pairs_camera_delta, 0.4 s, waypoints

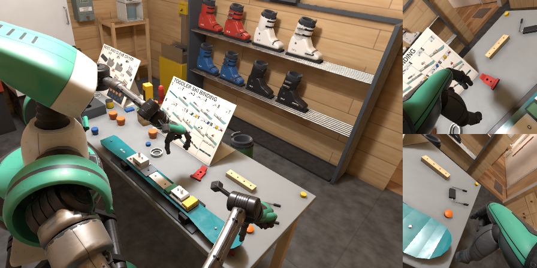R 153 283 839, -5 83 56, 70 -37 61, 56, tips 15 -3 124, 15 93 127, 6 44 74, -10 40 66, -21 39 60. L -96 59 1109, -5 83 56, -86 25 -45, 60, tips 15 -9 124, 24 -84 125, 6 -84 126, -10 -40 66, -21 -39 60. Base. Camera 817, 5 -83 -55

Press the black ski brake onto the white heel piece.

R: position x=+27 y=-16 z=+96 rotation rx=+0.7 ry=-11.1 rz=-8.2 grip=-1 thumb thumb_x=+0 thumb_y=+4 thumb_z=+1 index index_x=+0 index_y=+5 index_z=-1 middle middle_x=+0 middle_y=+0 middle_z=+1 ring ring_x=-1 ring_y=+0 ring_z=+0 little little_x=+0 little_y=+0 little_z=+0 | L: position x=-28 y=-65 z=+69 rotation rx=+0.0 ry=+5.4 rz=+3.2 grip=+1 thumb thumb_x=+0 thumb_y=+0 thumb_z=+0 index index_x=+0 index_y=-1 index_z=+0 middle middle_x=+0 middle_y=+0 middle_z=+0 ring ring_x=+0 ring_y=+0 ring_z=+0 little little_x=+0 little_y=+0 little_z=+0 | base forward=+0 left=+0 turn_left=+0.0
